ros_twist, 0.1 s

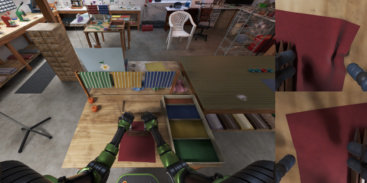R 539 -75 33, -3 0 -100, -100 0 3, 71, tips 0 -45 145, 12 44 147, -12 43 147. L 538 68 35, -3 0 -100, 100 0 -3, 72, tips 0 45 145, 12 -44 147, -12 -44 147. Base. Head 0 48. Camera 112 0 941, 67 0 -74, 0 -100 0

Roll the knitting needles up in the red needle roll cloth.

right_twist: {linear: {x: 0.000, y: 0.000, z: 0.000}, angular: {x: 0.00, y: 0.00, z: 0.00}}
right_gripper: {position: 0.068}
right_thumb: {thumb_x: 0.000, thumb_y: 0.052, thumb_z: 0.000}
right_index: {index_x: 0.000, index_y: -0.042, index_z: 0.000}
right_middle: {middle_x: 0.000, middle_y: -0.041, middle_z: 0.004}
left_twist: {linear: {x: 0.003, y: -0.004, z: -0.003}, angular: {x: 0.00, y: 0.00, z: 0.00}}
left_gripper: {position: 0.069}
left_thumb: {thumb_x: 0.000, thumb_y: -0.042, thumb_z: 0.002}
left_index: {index_x: 0.000, index_y: 0.041, index_z: 0.000}
left_middle: {middle_x: 0.000, middle_y: 0.044, middle_z: 0.003}
cmd_vel: {linear: {x: 0.000, y: 0.000}, angular: {z: 0.00}}
head: {pan: 0.00, tilt: 0.00}
